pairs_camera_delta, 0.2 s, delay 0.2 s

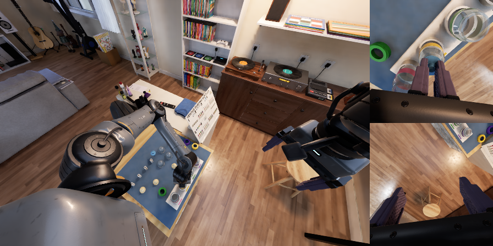R 253 105 311, 0 58 81, -42 -74 53, 94. L -15 368 768, 0 59 81, 100 -2 1, 15. Base. Camera 1738, 0 -58 -81

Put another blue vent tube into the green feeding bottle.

L: position x=+0 y=-1 z=-2 rotation rx=+0.0 ry=+0.0 rz=+0.0 grip=+21 | base forward=+0 left=+0 turn_left=+0.0
